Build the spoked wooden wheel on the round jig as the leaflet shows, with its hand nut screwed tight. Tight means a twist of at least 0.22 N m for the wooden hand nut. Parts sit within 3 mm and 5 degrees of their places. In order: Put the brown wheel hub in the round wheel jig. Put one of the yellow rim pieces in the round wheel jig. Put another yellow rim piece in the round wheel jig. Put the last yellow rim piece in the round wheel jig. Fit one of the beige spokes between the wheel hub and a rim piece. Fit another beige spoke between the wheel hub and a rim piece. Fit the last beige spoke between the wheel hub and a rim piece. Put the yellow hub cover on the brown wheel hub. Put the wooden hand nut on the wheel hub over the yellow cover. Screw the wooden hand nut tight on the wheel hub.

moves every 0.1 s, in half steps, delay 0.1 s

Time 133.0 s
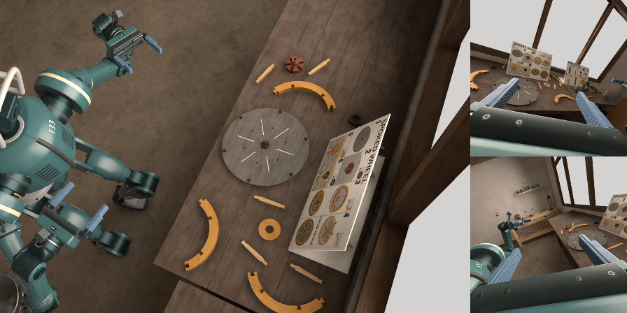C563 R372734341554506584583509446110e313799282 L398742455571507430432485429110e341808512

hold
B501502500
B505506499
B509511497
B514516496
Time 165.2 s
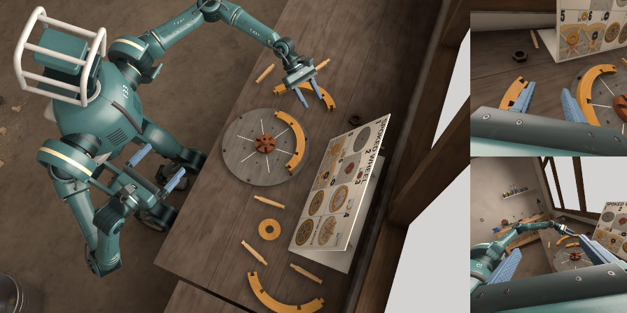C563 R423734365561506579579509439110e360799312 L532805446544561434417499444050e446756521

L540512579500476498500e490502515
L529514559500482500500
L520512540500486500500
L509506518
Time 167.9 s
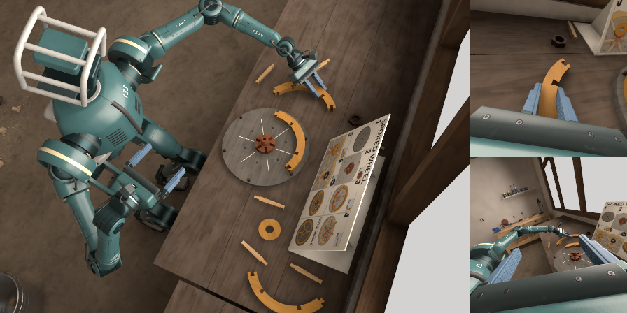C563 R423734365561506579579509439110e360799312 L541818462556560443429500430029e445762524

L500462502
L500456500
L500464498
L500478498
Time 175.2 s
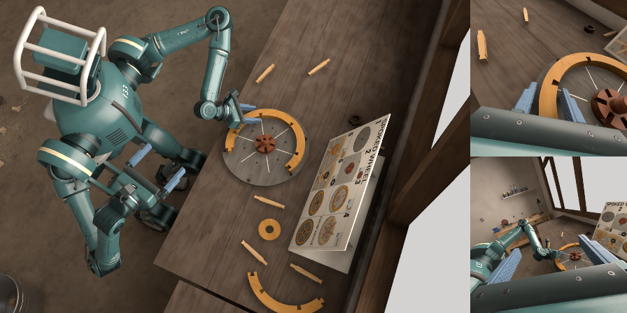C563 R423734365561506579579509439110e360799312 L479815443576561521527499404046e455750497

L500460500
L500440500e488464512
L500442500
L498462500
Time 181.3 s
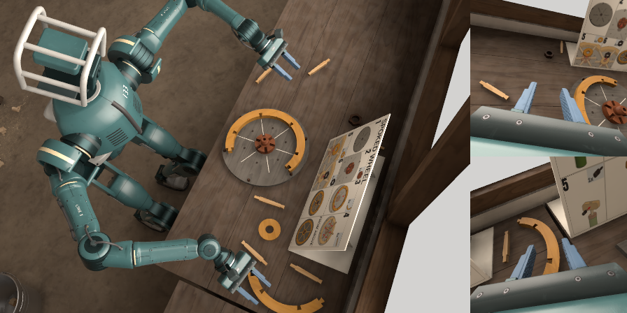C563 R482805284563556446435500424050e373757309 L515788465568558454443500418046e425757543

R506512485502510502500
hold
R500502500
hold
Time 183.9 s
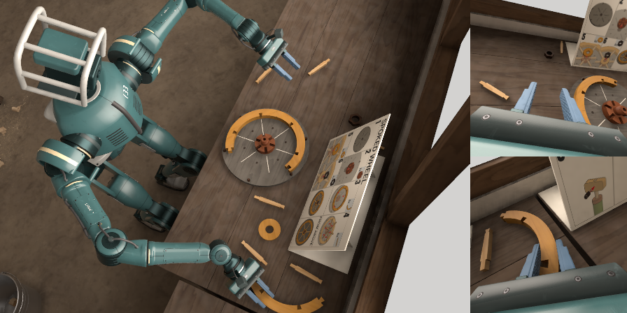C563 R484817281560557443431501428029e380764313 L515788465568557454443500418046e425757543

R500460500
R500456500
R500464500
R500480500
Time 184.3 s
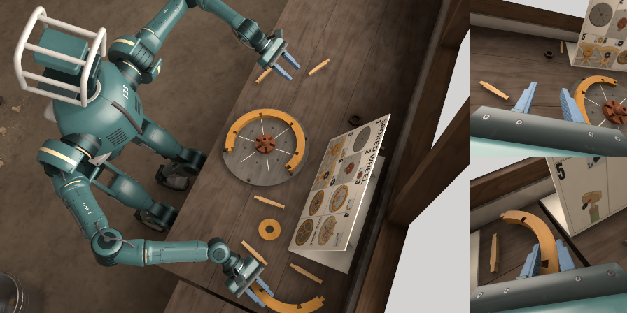C563 R484810281560557443431501428029e379761312 L515788464568557454443500418046e425757543

R500492498
hold
hold
hold
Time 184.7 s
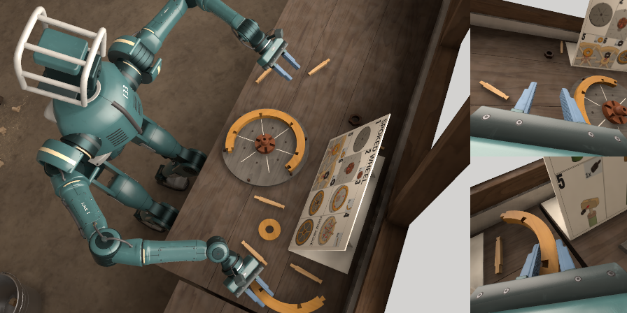C563 R484807281560557443431501428029e378760312 L515788464568557454443500418046e425757543

R498488512
R496474528e496474499
R493454547e494464499
R490442565
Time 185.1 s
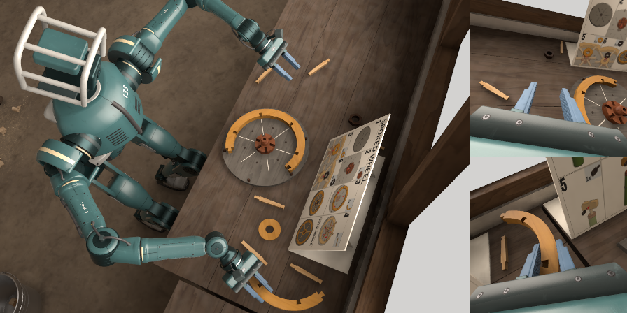C563 R484803285560557443431501428029e378757312 L515788464568557454443500418046e425757543

R482436574
R476438579
R460454577
R444474576
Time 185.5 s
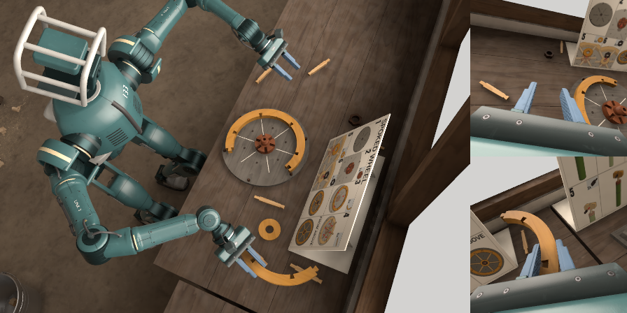C563 R479790301560556443431501428029e375749312 L515788465568557454443500418046e425757543

R430488576e473478490
R424496575
R419500577502500502500
R418502574
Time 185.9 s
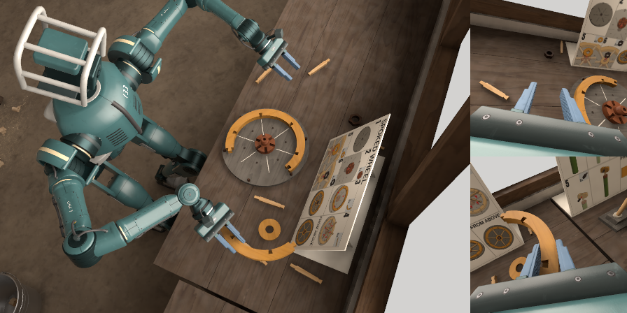C563 R464788318560556443431501428029e369745309 L515788465567557454443500418046e425757543

R418500574e488486498
R420500575e497484504
R424502575e509486509
R432502574
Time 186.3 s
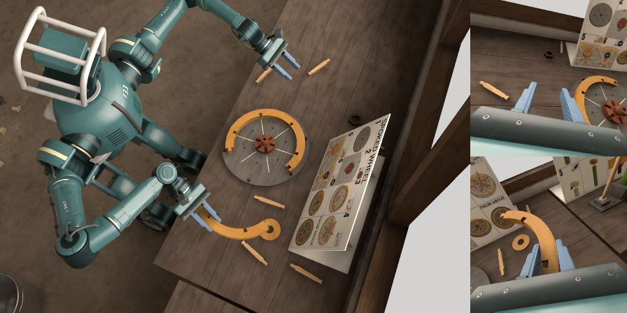C563 R446788334560557444431501428029e366742308 L515788465568557454443500418046e425757543

R463500571
R500500569
R545502566
R575502562498502500500e581496565
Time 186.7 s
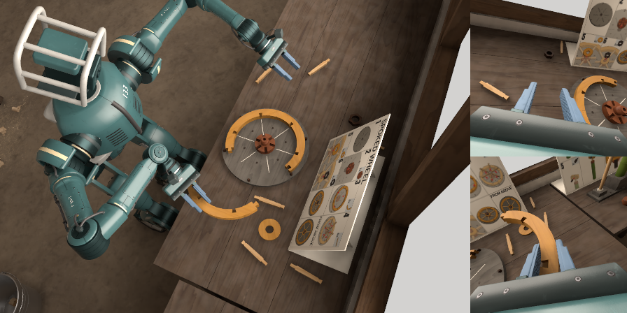C563 R441788350559557444431501428029e374740313 L515788464568558454443500418046e425757543

R592500561e578500571
R592500561e568504571
R584506559e560510570
R571514564e554516569
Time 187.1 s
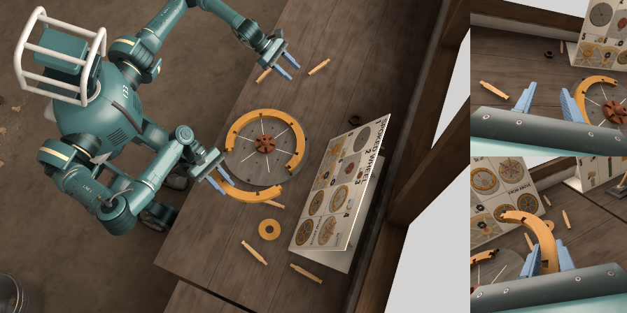C563 R461788363558557442430500429029e391740328 L515788465568558454443500417046e425757543

R546532570e548522568
R521550574
R503562573
R493564570
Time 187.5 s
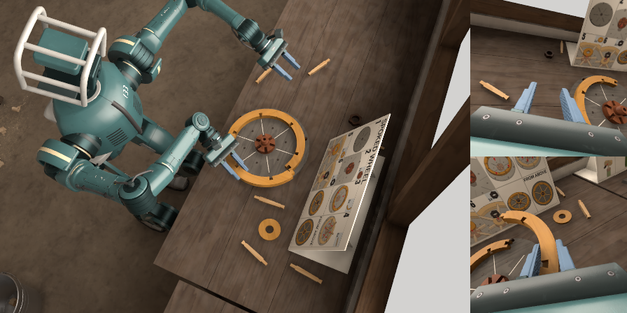C563 R469797378559557443430500429029e402745343 L515788465568558454443500418046e425757543

R492550553
R493532535
R498516516
hold
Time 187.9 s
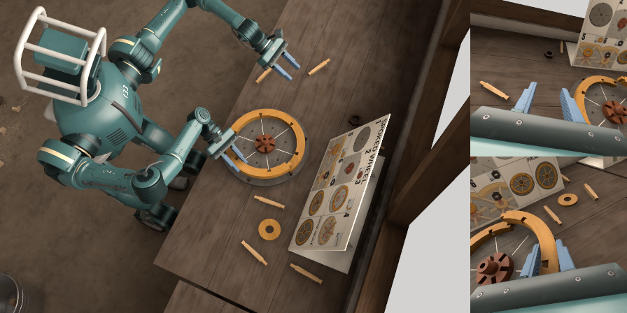C563 R467806388559557443430500428029e407752353 L515788464568557454443500418046e425757543

R500500500
hold
hold
R500504500
R500510502502502498500
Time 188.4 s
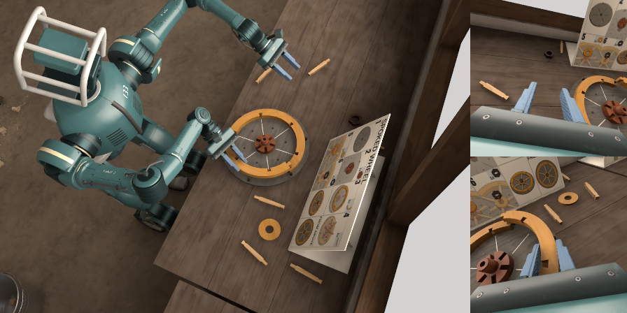C563 R467806388559557443430500428029e407753354 L515788464568557454443500418046e425757543

R500510502
R500506500
R500504500
R500504500
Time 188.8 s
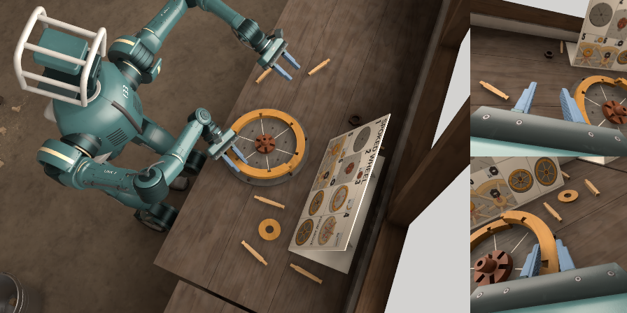C563 R467808389559557443430501429029e408754354 L515788465568557454443500418046e425757543

R500504502
hold
R498502500
hold
R498502498
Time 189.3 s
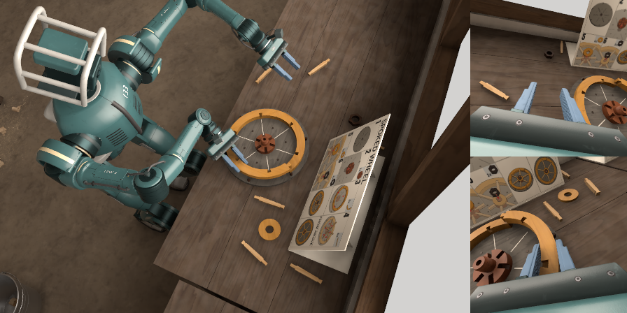C563 R467809389559557443430501429029e408755354 L515788465568557454443500418046e425757543

R500504498
hold
R502504500498500500500
R502502502
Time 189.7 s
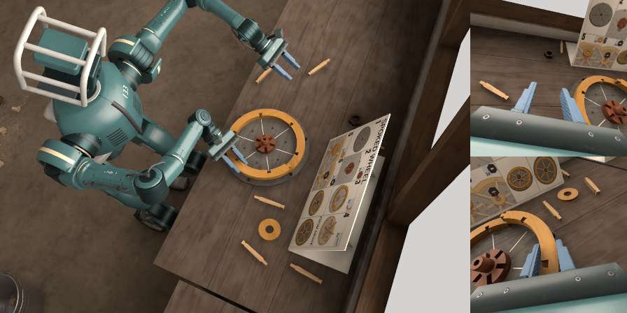C563 R467810388559558443430501429029e408755354 L515788464568557454443500418046e425757543

R500504502
hold
R500504500
hold
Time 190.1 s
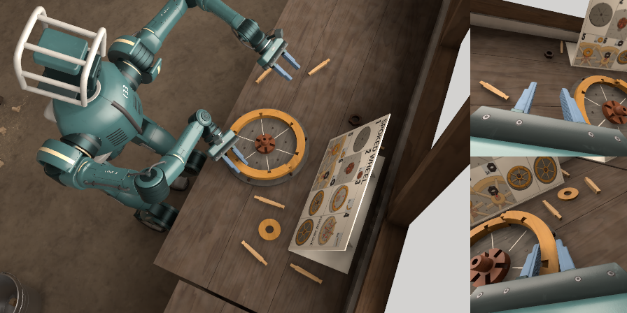C563 R467811389559557443430501429029e408755354 L515788465568557454443500418046e425757543

hold
hold
R500504500
R500508500
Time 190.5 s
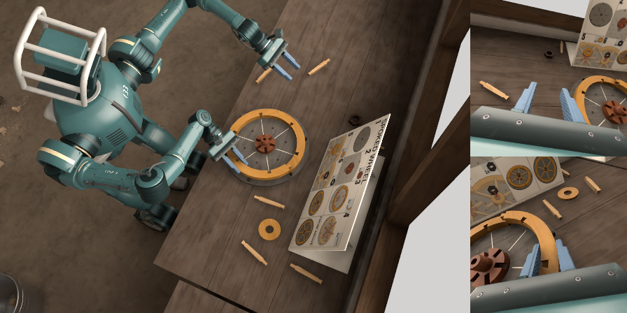C563 R467811389559557443430501429029e408756354 L515788465568557454443500418046e425757543

R500510500
R500508500
R500508500
R500508500
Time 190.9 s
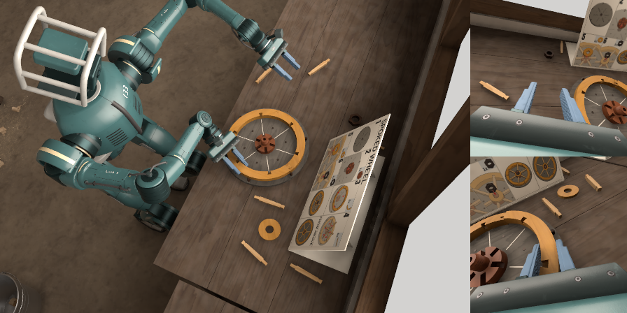C563 R467813389559557443430501429029e408757355 L515788465568557454443500418046e425757543

R498508500
R498506500
hold
R500504500
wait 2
R500504500500498502517
